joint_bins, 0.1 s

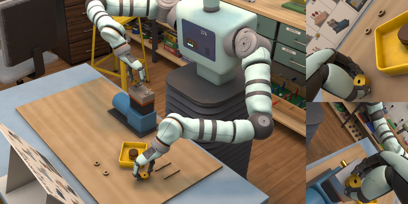R joints 91 56 -71 113 131 -67 -14, 400 -31 1004, 0 -2 -100, -21 98 -2, 22, tips 12 24 104, 18 58 105, 3 58 105. L joints 42 50 -35 96 61 -74 53, 572 241 826, 1 0 -100, -98 19 -1, 20, tips 14 -22 104, 18 -55 105, 3 -56 105. Torso joints 230. Base. Camera 1162 1009 1767, -53 -64 -55, -78 63 1

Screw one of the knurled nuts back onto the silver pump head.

139 133 115 143 87 140 194 22 128 128 128 128 128 128 128 128 128 128 128 128 128 128 128 128 18 128 128 128 128 128 128 128 128 128 128 128 128 128
